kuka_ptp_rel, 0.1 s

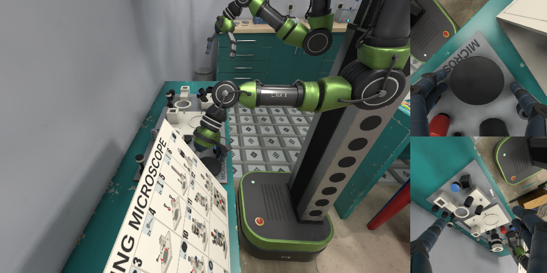R joints 20 -20 141 9 -78 -162, 390 -263 1024, 17 30 -94, -87 49 0, 109, tips 0 -64 145, 12 63 147, -12 63 147. L joints -4 -13 102 -33 -64 -123, 422 253 812, 0 0 -100, 70 72 0, 103, tips 0 61 145, 12 -59 146, -12 -59 146. Torso joints 714. Base. Camera 394 696 1279, 6 -78 -62, -100 -6 -2

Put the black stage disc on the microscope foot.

R: GRIP(109.7)
L: GRIP(103.1)
